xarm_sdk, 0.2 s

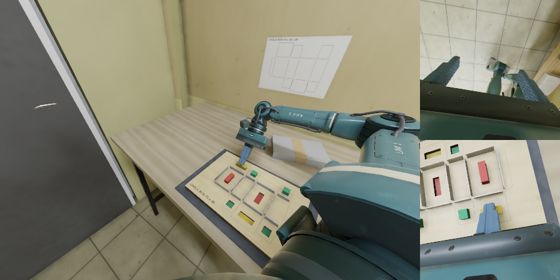R 364 -379 45, -14 56 -82, 97 25 0, 0. L 360 370 127, 0 0 -100, 30 -95 0, 110. Base. Head -34 35. Camera 102 -49 424, 68 -46 -57, -56 -83 0
right.set_servo_cartesian([364.0, -379.3, 45.3, -180.0, -35.2, 104.3])
right.set_gripper_position(0)
left.set_servo_cartesian([360.0, 369.5, 127.2, -180.0, -0.2, 17.3])
left.set_gripper_position(850)
base.move(0.0, 0.0, 0.0)
head.move(-34.3, 34.5)

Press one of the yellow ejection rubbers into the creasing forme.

right.set_servo_cartesian([360.8, -388.8, 50.0, -179.9, -34.1, 101.8])
right.set_gripper_position(278)
left.set_servo_cartesian([360.2, 369.3, 127.1, -179.9, -0.2, 17.3])
